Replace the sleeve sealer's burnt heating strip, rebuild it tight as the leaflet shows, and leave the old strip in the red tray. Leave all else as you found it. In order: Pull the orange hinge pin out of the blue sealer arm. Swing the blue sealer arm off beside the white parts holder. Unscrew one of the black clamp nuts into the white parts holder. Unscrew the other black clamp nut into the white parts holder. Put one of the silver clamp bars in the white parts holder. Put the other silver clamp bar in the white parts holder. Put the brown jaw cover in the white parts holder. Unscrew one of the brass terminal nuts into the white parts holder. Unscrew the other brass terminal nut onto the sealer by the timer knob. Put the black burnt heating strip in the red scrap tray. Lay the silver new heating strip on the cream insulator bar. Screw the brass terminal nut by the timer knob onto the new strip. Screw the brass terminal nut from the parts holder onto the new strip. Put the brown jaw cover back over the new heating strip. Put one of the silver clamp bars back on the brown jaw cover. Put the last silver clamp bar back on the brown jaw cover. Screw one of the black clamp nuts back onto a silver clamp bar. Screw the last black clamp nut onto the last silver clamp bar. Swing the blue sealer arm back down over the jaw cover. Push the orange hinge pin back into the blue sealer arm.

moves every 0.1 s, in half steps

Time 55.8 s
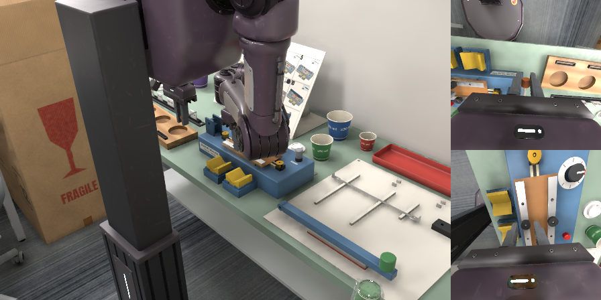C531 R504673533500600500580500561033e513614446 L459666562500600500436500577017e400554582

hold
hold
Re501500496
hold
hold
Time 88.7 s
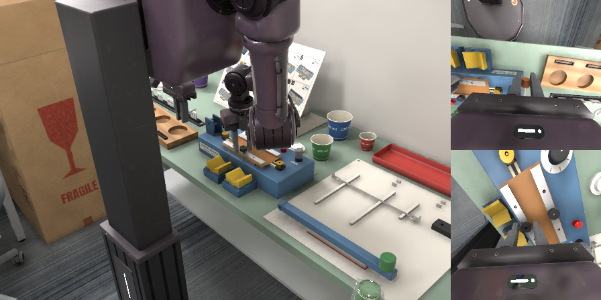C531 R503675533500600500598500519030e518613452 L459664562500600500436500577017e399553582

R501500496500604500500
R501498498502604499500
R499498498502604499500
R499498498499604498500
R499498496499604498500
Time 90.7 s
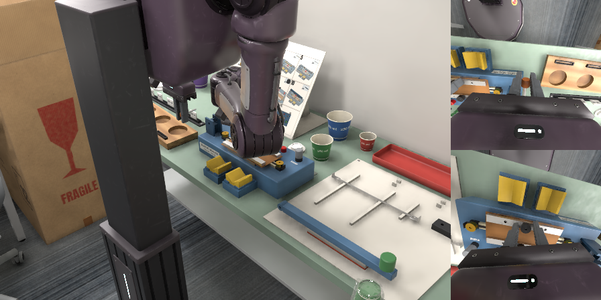C531 R504675533500600500421500562030e510613448 L459664562500600500436500577017e399553582

R501498498500604500500e491496513
R501498498500602500500e498498507
R501500498500602500500e499500504
R499500498500604500500e499500504
R499498496500606500500e501500502
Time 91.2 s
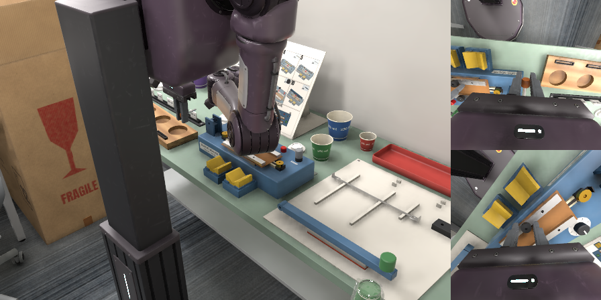C531 R504675533500600499509501600030e509613449 L459664562500600500436500577017e399553582

R499498496500604500500e499498502
R499498498500600500500e499498502
R499498498500582500500
R501498498502560499500e501500502
R499500498502532499500
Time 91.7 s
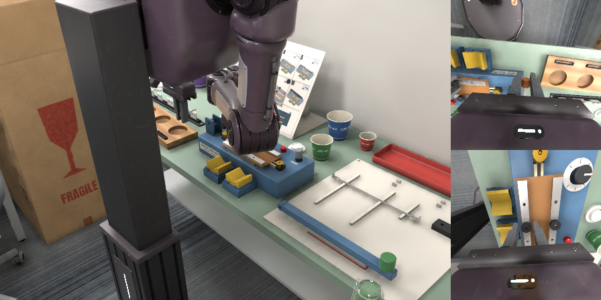C531 R504675533500600500579500561030e509613450 L459664562500600500436500577017e399553582

R499500496
hold
hold
R501498498500500500470
hold
hold
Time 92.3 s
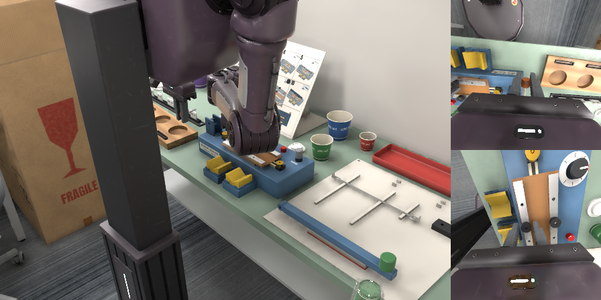C531 R504675533500600500582500557030e509613449 L459664562500600500436500577017e399553582

hold
hold
hold
hold
hold
R499500496500478500500
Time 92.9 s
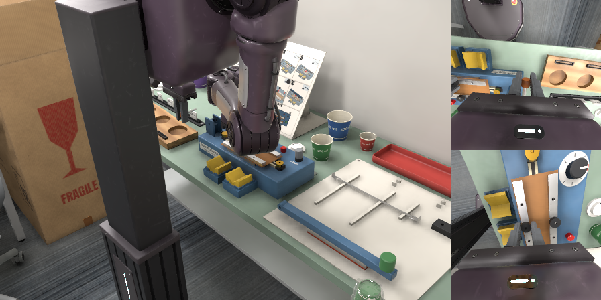C531 R504675533500600500581500559021e509613449 L459664562500600500436500577017e399553582

R499500496500452500500
R499500496500426500500
R499498496500406500500
R499498496500396500500
R499498496500394500500
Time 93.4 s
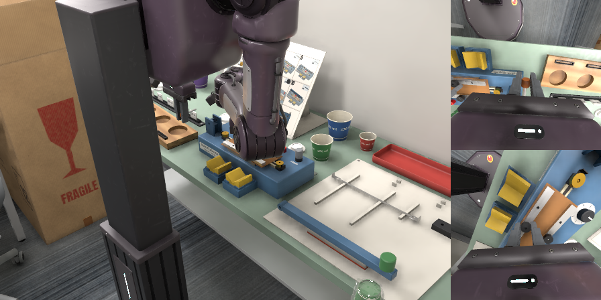C531 R504675533500600500523500597021e511614445 L459664562500600500436500577017e399553582

R499498496498396501500
R499498496500396500500
R499498496500394500500
R499498496500394500500
R499498496500396500500
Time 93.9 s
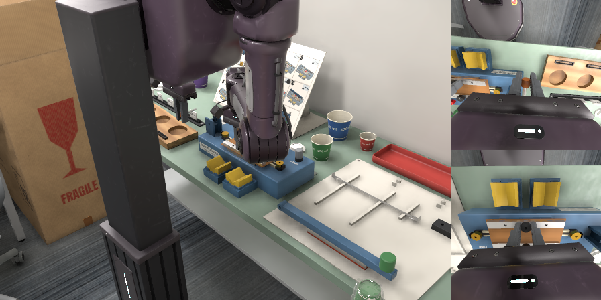C531 R504675533500600500423500564021e513614443 L459664562500600500436500577017e399553582

R499498496500396500500
R499498496500396500500
R499498496500396500500
R499498496500396500500
R499498496500396500500
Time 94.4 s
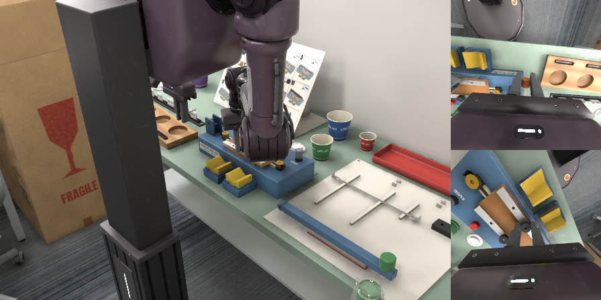C531 R504675533500600500402500480021e514614444 L459664562500600500436500577017e399553582

R499498496500396500500
R499500496500398500500
R499498496500396500500
R499498496500396500500
R499498496502396499500e515494529
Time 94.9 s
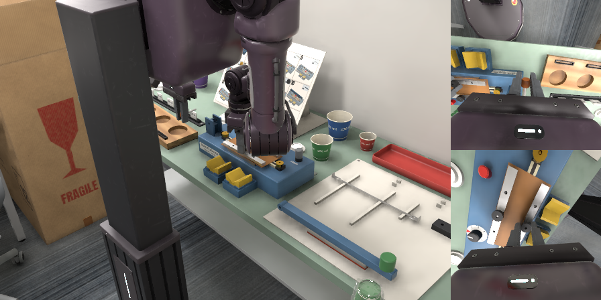C531 R504675533500600500474500403021e516614448 L459664562500600500436500577017e399553582

R499498496500396500500
R499498496500396500500
R499498496500396500500
R499500496500396500500e512494517
R499500496501398502500e504498505
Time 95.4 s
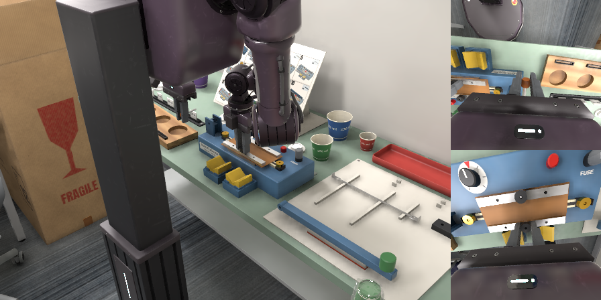C531 R504675533500600500567500426021e520612455 L459664562500600500436500577017e399552582

R499500496500398500500e501500504
R499500496500396500500e499500502
R499500496500396500500e498500501
R499498496500396500500e496498501
R499498496498396501500e499498504
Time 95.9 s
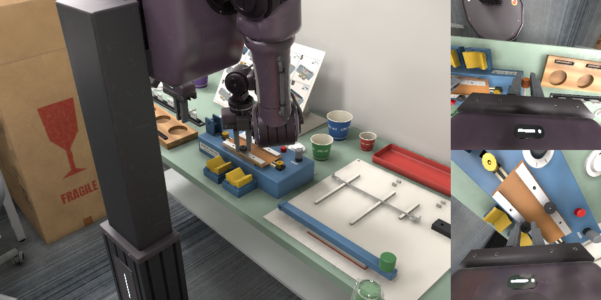C531 R504675533500600500599500516021e520612454 L459664562500600500436500577017e399553582

R499500496500400500500e503496510
R499500496500420500500e505498509
R499500496500442500500
R499500496500468500500
hold
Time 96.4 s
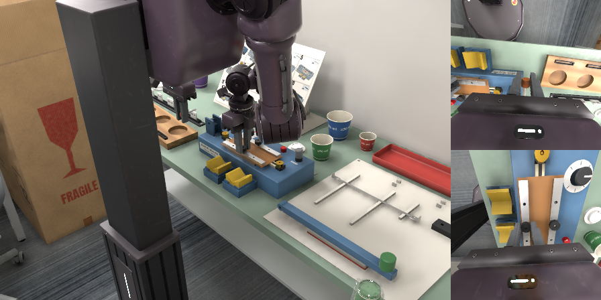C531 R504675533500600500575500567021e521611456 L459664562500600500436500577017e399553582

hold
R499496496
R499494498
hold
hold
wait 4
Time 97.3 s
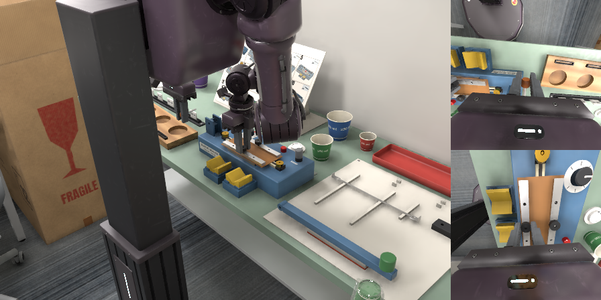C531 R504675533500600500574500567021e521612457 L459664562500600500436500577017e399553582

hold
R499498496500500500500 L499496498
hold
hold
L501498496
L501494496
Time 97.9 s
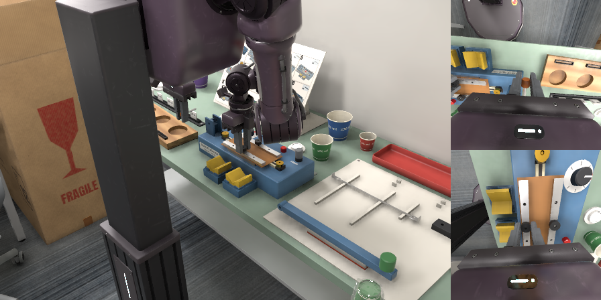C531 R504675533500600499574500567021e521611457 L459663562500600500436500577017e399552582

hold
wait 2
R499498498500500500515
R499498498500500500509
hold
hold
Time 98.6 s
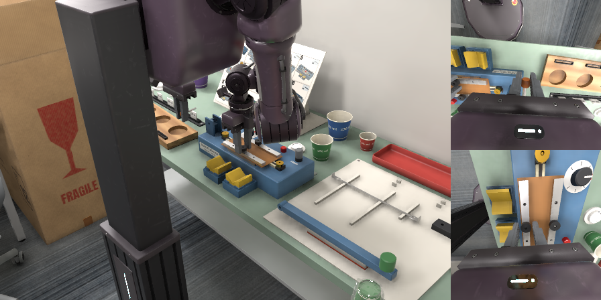C531 R504675533500600499574500567030e521611457 L459663562500600500436500577017e399552582

hold
hold
R501498496
hold
hold
R499500496500504500500
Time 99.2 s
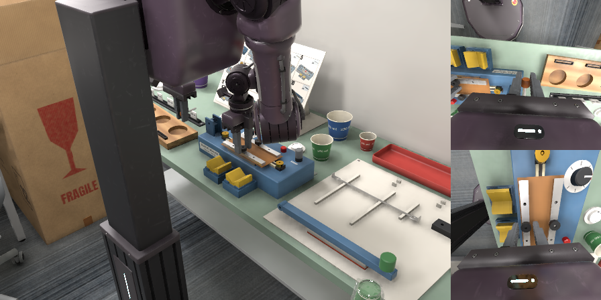C531 R504675533500600499574500567030e521611457 L459663562500600500436500577017e399552582

R499500496500522500500
R499498498500546500500e486506481
R499498498502574499500
R499500496502594499500
R499500496500602500500
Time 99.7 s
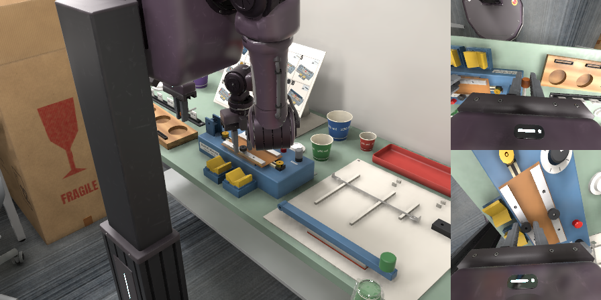C531 R503675533500600500598500519030e518613451 L459663562500600500436500577017e399552582

R501498496500604500500
R501498498502604499500 L499498498
R499498498502604499500
R499498498500602500500
R501498498499602498500
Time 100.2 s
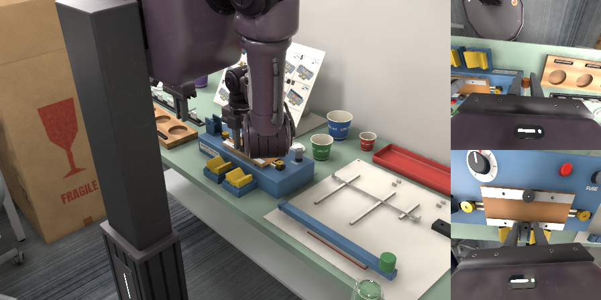C531 R503675533499600500569501428030e515614446 L459663562500600500436500577017e399552582

R501500496499604498500
R499500496500604500500
R499500498502602499500
R501498498501604498500
R501498498500604500500
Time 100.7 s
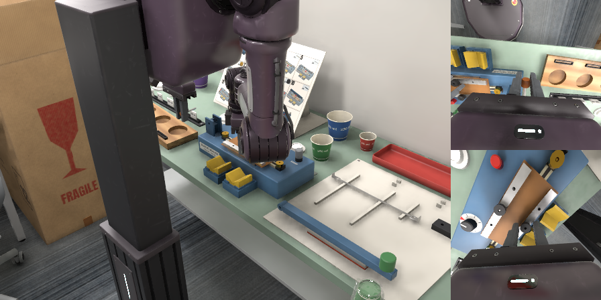C531 R504675533500600500477500403030e514614443 L459663562500600500436500577017e399552582

R501498498500604500500
R499500498500602500500
R499500498500604500500
R499498496500604500500
R499498496499602498500
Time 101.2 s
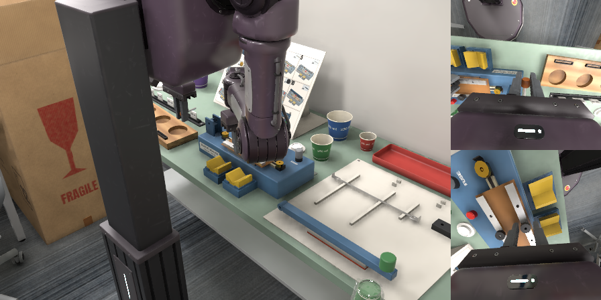C531 R504675533500600500406500467030e513614443 L459663562500600500436500577017e399552582

R499500496499604498500
R501498498500604500500
R499498498500604500500e485498526
R499498498500604500500
R499498498500602500500
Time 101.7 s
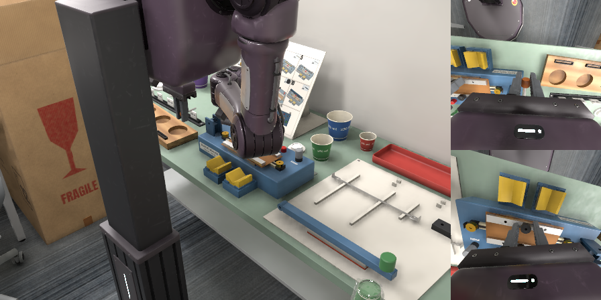C531 R504675533500600500421500562030e510614448 L459663562500600500436500577017e399552582

R501498498499602498500e492496515
R501500498499604498500e500498506
R501500498500604500500e499500502
R501500496500604500500e499500502
R499498496500604500500e501500502
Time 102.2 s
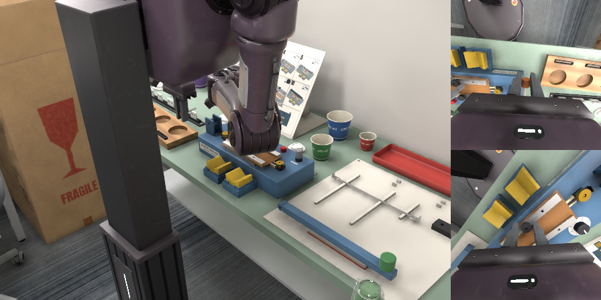C531 R504675533500600499509501600030e509613450 L459663562500600500436500577017e399552582

R499498498500604500500e499500502
R499498498502602499500e497500503
R499498498502582499500e499498502
R499498496500558500500
R501498496500530500500
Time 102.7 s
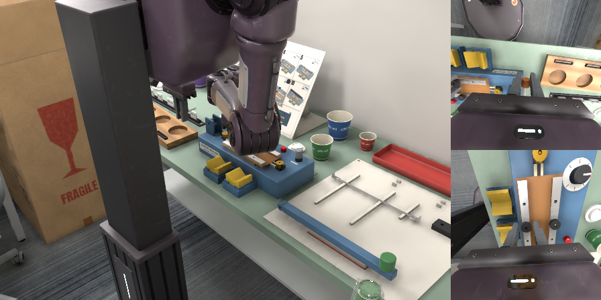C531 R504675533500600500579500561030e509613450 L459663562500600500436500577017e399552582

R499498498500510500500
hold
hold
R499500498500500500470
hold
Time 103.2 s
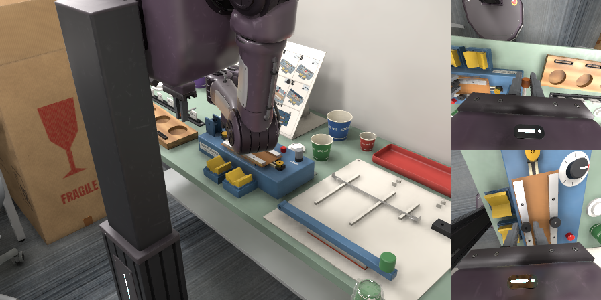C531 R504675533500600499582501557030e508613450 L459663562500600500436500577017e399552582

hold
R501498496
hold
hold
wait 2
R499498496500478500500
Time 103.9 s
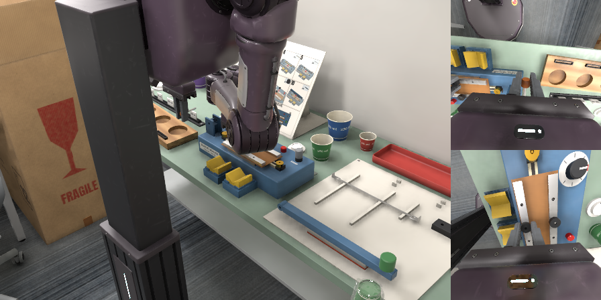C531 R504675533500600500582500557021e508613450 L459663562500600500436500577017e399552582

R499498496500452500500
R499498496500424500500
R499498496500404500500
R499498496500396500500
R499498496500396500500
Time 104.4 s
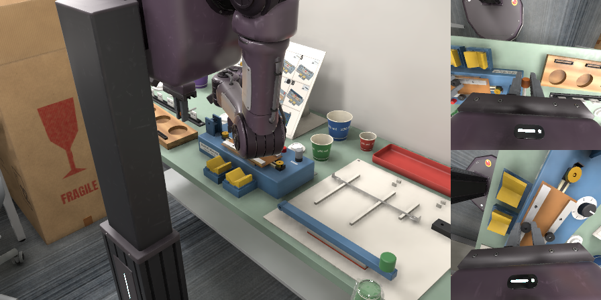C531 R504675533500600499533501595021e511614447 L459663562500600500436500577017e399552582

R499500496500394500500
R499500496500394500500
R499500496500396500500
R499500496500396500500
R499500496501396502500
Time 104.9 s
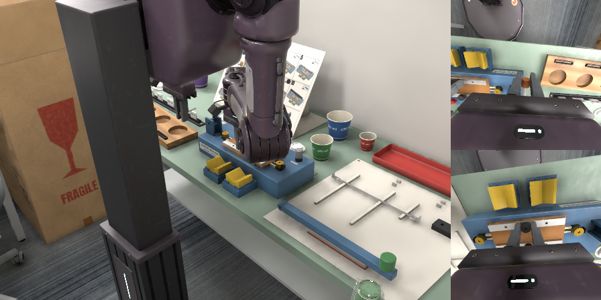C531 R504675533501600499438501578021e513614444 L459663562500600500436500577017e399552582

R499500496501396502500
R499500496500396500500
R499500498500396500500
R499500498500396500500
R499500498500396500500
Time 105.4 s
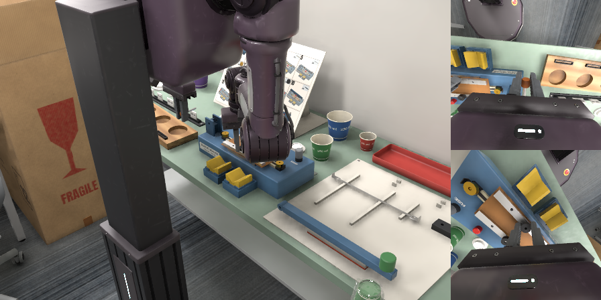C531 R504675533500600500402500480021e514614444 L459663562500600500436500577017e399552582

R499500498500396500500
R499500496500396500500
R499500496500396500500
R499500498500396500500e509496529
R499500498500396500500
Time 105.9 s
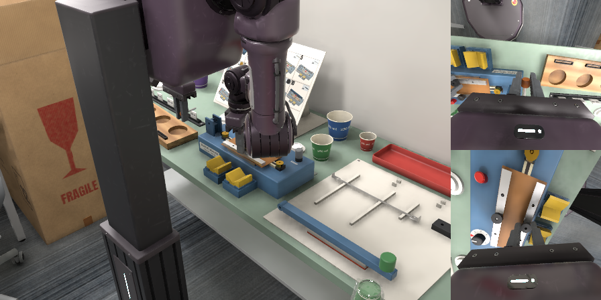C531 R504675533501600500464501407021e516614448 L459663562500600500436500577017e399552582

R499500496498396501500
R499500496498396501500
R499500496501398502500
R499500496501398502500e512494519
R499500496500396500500e503496511
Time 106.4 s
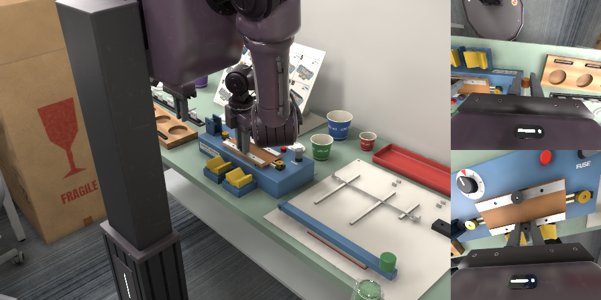C531 R504675533500600500559500419021e519612454 L459663562500600500436500577017e399552582

R499500496500396500500e502498508
R499500496500396500500e501498504
R499498496500396500500e498498501
R499498496500396500500e498500501
R499500496500396500500e499500502
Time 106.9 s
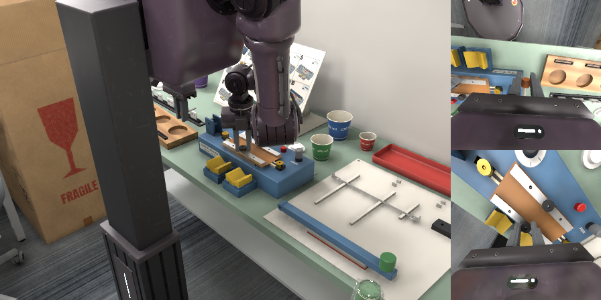C531 R504675533500600500600500506021e519612454 L459663562500600500436500577017e399552582

R499500496500400500500e502498506
R499500496501418502500
R499500496501442502500e508496512
R498500494498470501500
R499500496500490500500
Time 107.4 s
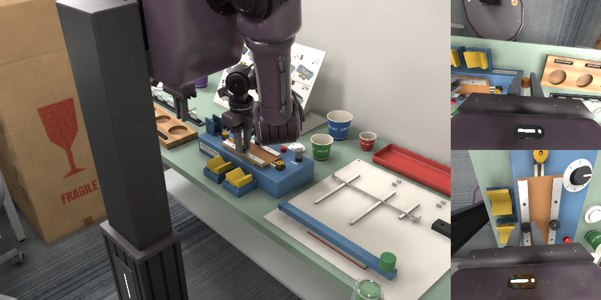C531 R504675533500600500576500565021e520612456 L459663562500600500436500577017e399552582

hold
hold
R498496494
hold
R499496496
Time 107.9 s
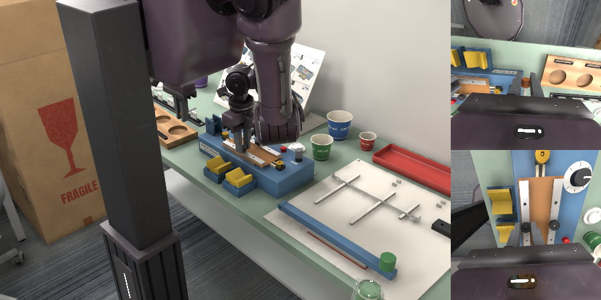C531 R504675533500600500574500567021e521612456 L459663563500600500436500577017e398552582

hold
hold
R499498496
hold
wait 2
R499496496
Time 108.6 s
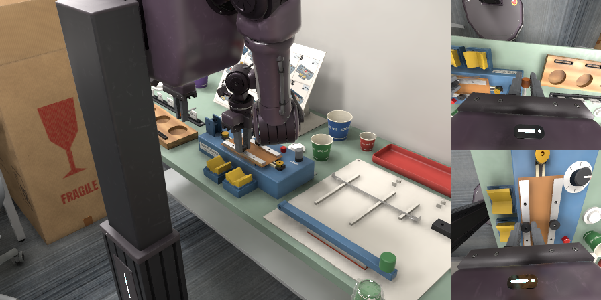C531 R504674533500600500574500567021e520612456 L459663562500600500436500577017e398552582

R499494496
R499492496e482500495
R499490496
R499488496
R499490496
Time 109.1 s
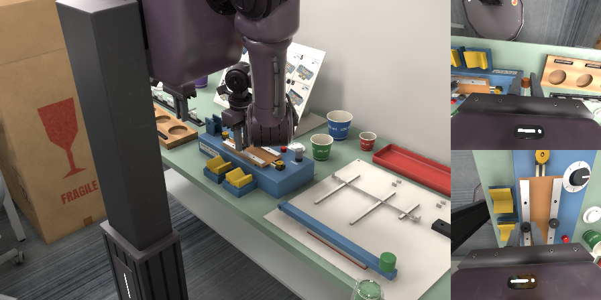C531 R504673533499600500574500567021e517612454 L459663562500600500436500577017e399552582

R500492500
R502494499
hold
hold
hold
hold
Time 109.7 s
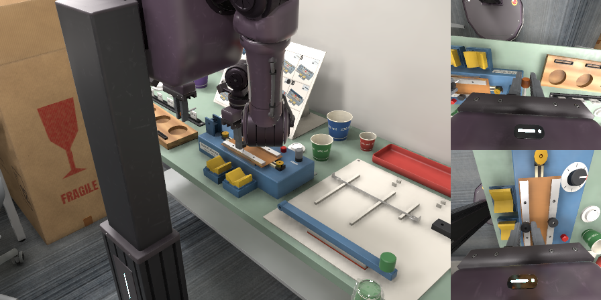C531 R504672533500600500574500567021e515612455 L459663562500600500436500577017e399552582

Re497500497
hold
Re495502491
R501490498
R501484496500502500500
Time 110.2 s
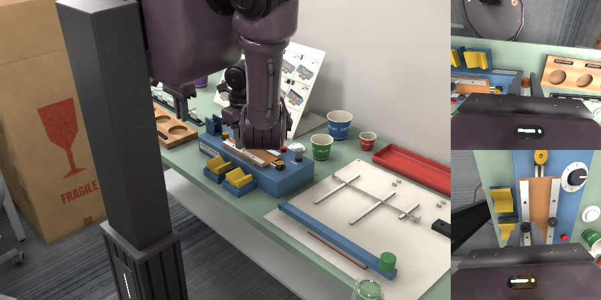C531 R504671533499600500574501567021e513613453 L459663562500600500436500577017e399552582

R507484488500512500500
R515488474499526498500
R526494463499538498500
R535498456500548500500
R542500445500560500500
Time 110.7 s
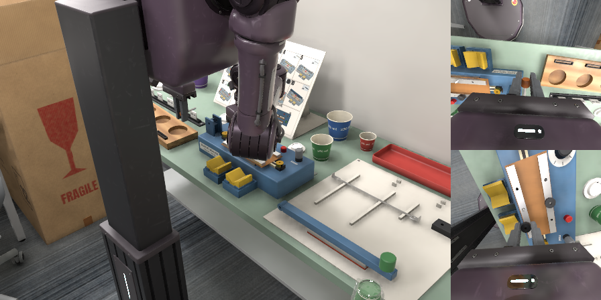C531 R509668526500600500590500543021e508614445 L459663562500600500436500577017e399552582

R546502438500568500500
R547502435500570500500
R546502438499570498500
R544500439499568498500
R545500436500570500500e492490438
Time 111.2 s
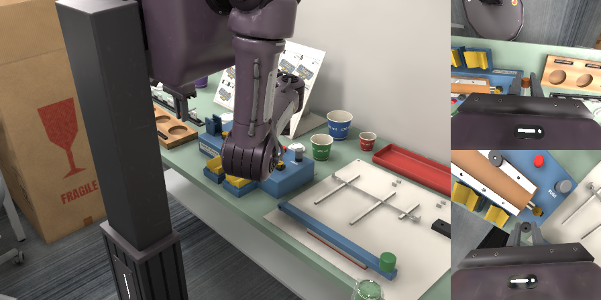C531 R520669511500600500599500485021e505614427 L459663562500600500436500577017e399552582

R547500435500570500500
R548502437499568498500
R547514440499562498500
R541528448502552499500
R530546462502530499500
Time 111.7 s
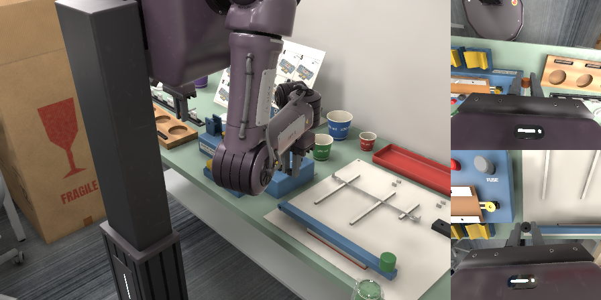C531 R534672494500600500568500426021e503610413 L459663562500600500436500577017e399552582

R520562475500512500500
R511562488
R505552494
R501542496
R499536496
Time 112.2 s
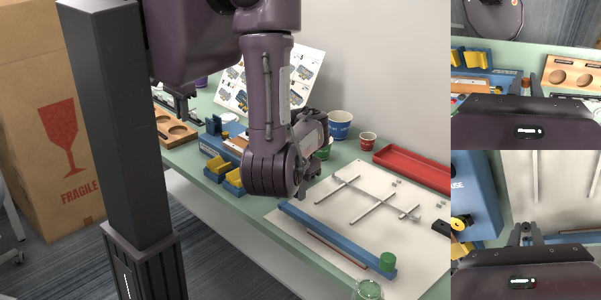C531 R537688491500600500564500423021e515609409 L459663562500600500436500577017e399552582

R499526498
R499516498
hold
hold
R499500498
hold
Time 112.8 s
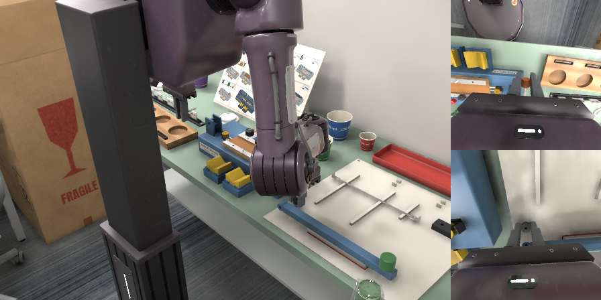C531 R537692491500600500564500423021e518609409 L459663562500600500436500577017e399552582

hold
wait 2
R499502496
R499504496
R499504498
R500504500
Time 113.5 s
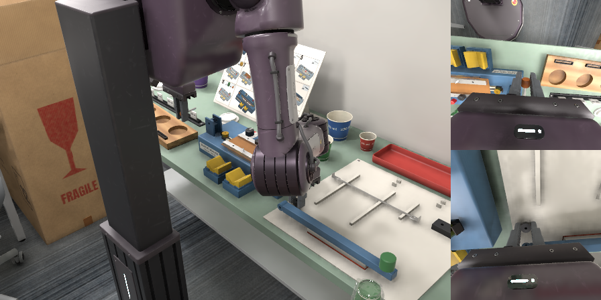C531 R537693491500600500564500423021e519609409 L459663562500600500436500577017e399552582

R498504499
R499504498
R499504498
R499506498
R499506498
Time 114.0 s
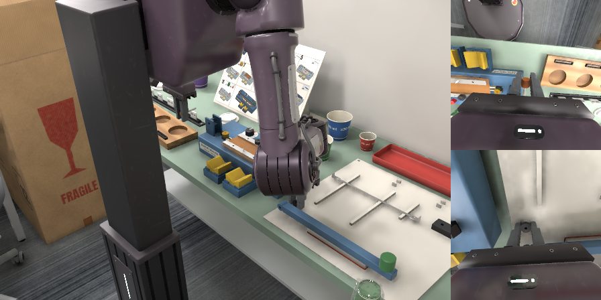C531 R537694491500600500564500423021e520609410 L459663562500600500436500577017e399552582

R501506498
R499506498
R499498498
hold
R501498498
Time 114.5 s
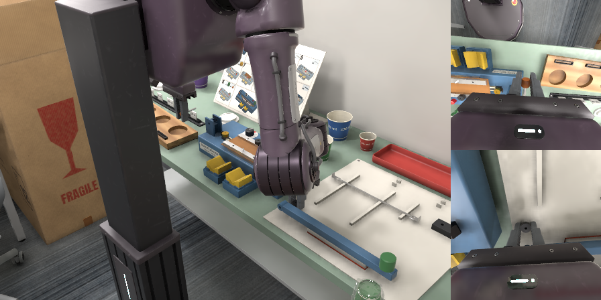C531 R537694491500600500564500423021e520609410 L459663562500600500436500577017e399552582

hold
hold
hold
R499498498500500500515
R499498498500500500510
hold
